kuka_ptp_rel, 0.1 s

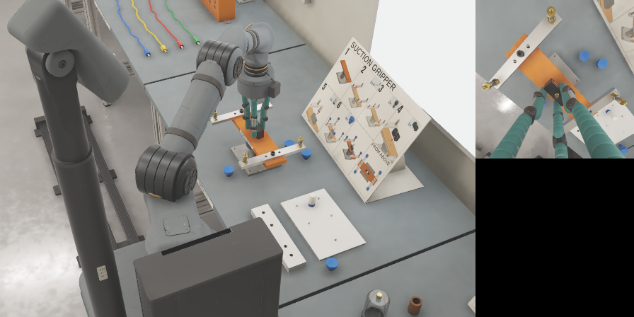R joints 12 36 61 53 -22 77 111, 546 -402 123, 0 -1 -100, -2 -100 1, 32. Torso joints 849. Base. Camera -695 229 1273, 67 -31 -67, -42 -91 0

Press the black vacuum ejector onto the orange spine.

PTP_REL {A1 -0.12, A2 0.14, A3 0.05, A4 0.11, A5 0.07, A6 -0.21, A7 0.06}
GRIP(0.0)
